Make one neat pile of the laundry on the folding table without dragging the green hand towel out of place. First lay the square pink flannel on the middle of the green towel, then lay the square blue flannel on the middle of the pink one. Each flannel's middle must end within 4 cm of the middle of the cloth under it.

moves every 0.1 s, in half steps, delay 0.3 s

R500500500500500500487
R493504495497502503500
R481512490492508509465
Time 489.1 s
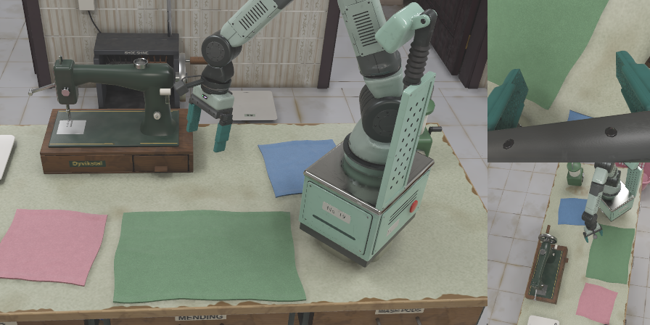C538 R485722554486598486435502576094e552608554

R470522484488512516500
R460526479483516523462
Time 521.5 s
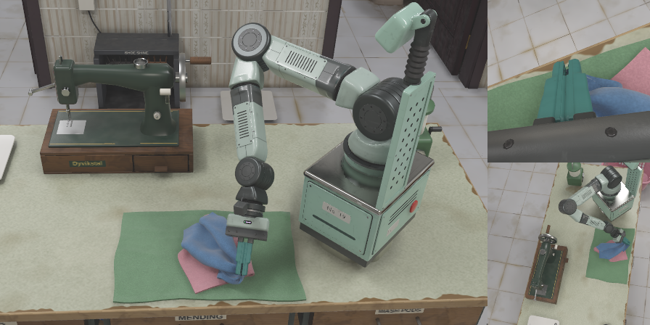C538 R509773496490567426401500514004e514687605

hold
hold
hold
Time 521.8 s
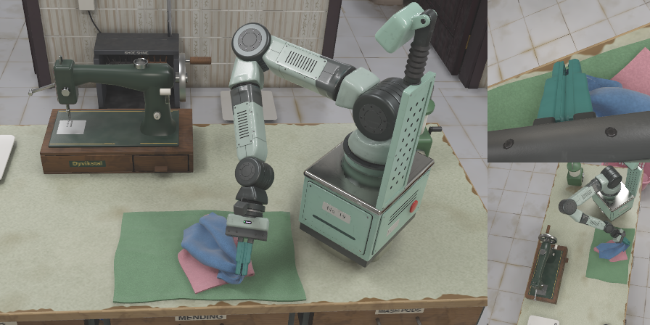C538 R509773496490567426401500514008e514686605

hold
R500488503500500500516
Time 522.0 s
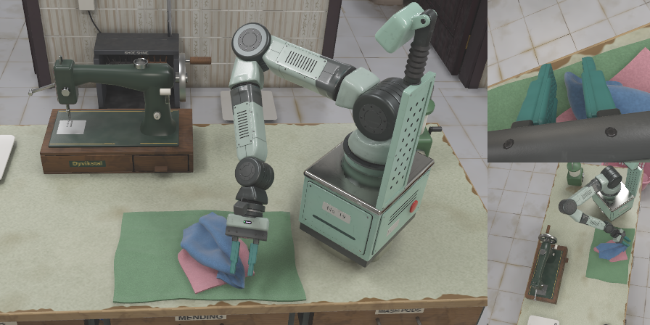C538 R509773496490567426401500514030e514686605

R501464507
R499436511500500500521
R495414512
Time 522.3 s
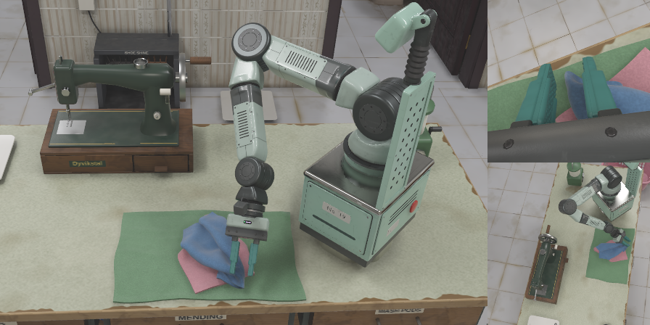C538 R509773496490567426401500514031e514687605

R488404508
R476400500
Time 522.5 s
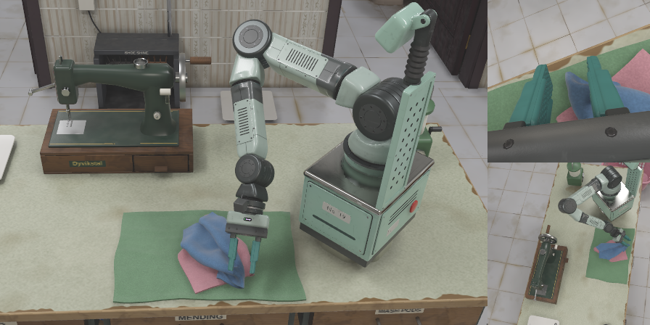C538 R509772496490567426401500514039e515683606

R467402492500500500525
R461404486
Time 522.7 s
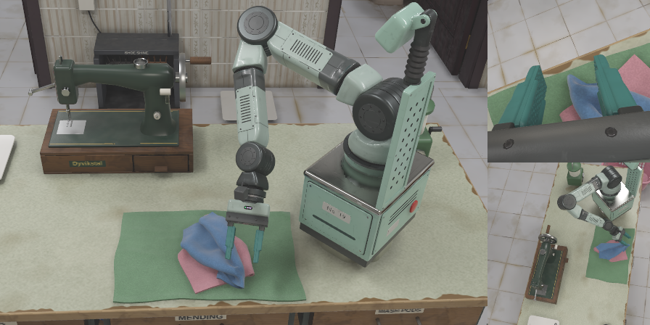C538 R509761498489567426401500514052e517673606

R461414483498500501528
R467430486497500500500
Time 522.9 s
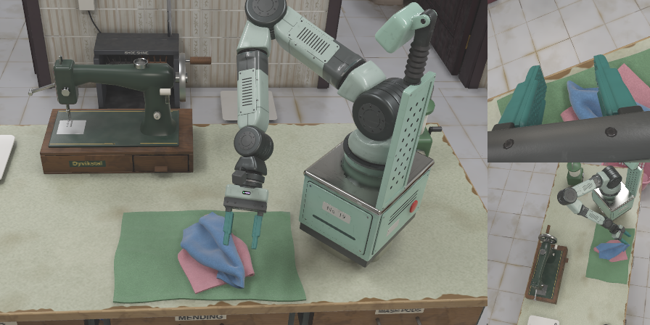C538 R507751498489567426401500514052e520660604

R478452490
R489476496
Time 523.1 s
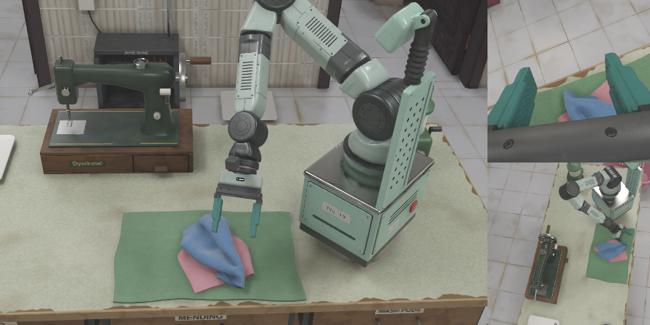C538 R503740497489567427401500514077e524648600

hold
hold
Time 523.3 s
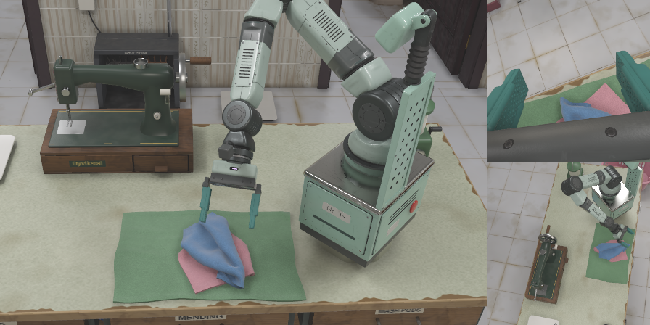C538 R500734495489567426401500514094e527641596

hold
hold
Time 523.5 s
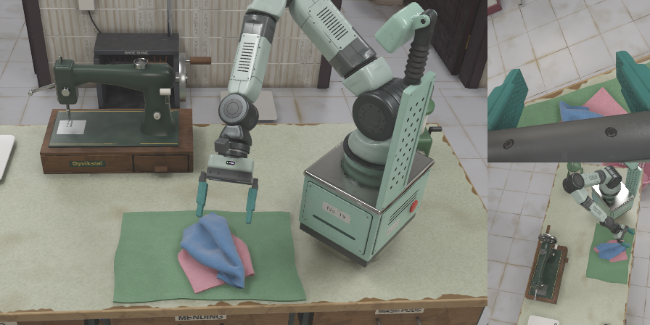C538 R498730495490566426401500514094e529638595

hold
hold
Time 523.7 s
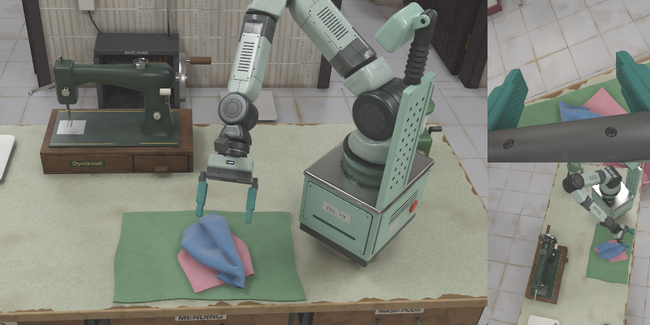C538 R498730495490566426401500514094e529638595

hold
hold
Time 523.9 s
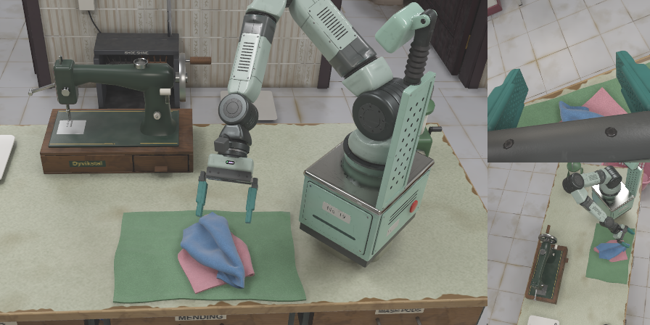C538 R498730495490566426401500514094e529638595

hold
hold
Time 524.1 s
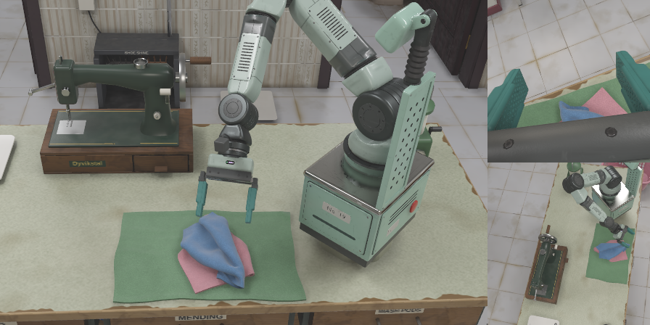C538 R498730495489566426401500514094e529638595

hold
hold
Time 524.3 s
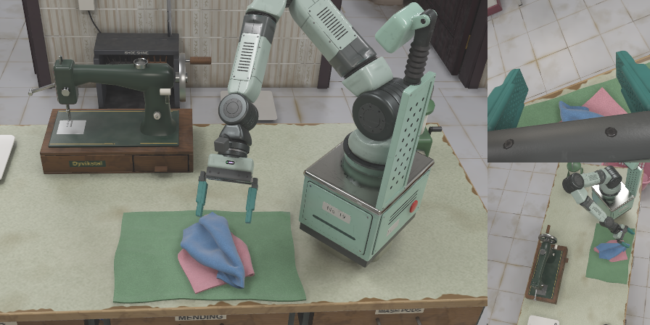C538 R498730495489566426401500514094e529638595

hold
hold
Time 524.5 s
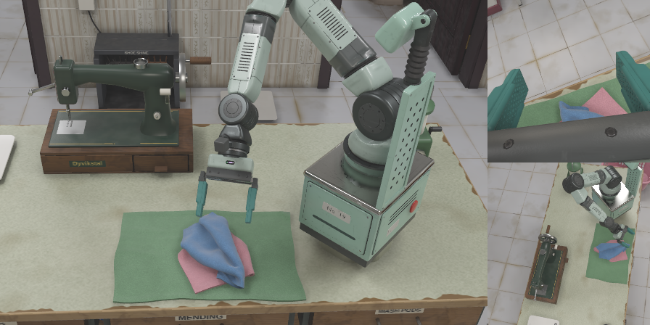C538 R498730495489566426401500514094e529638595

done
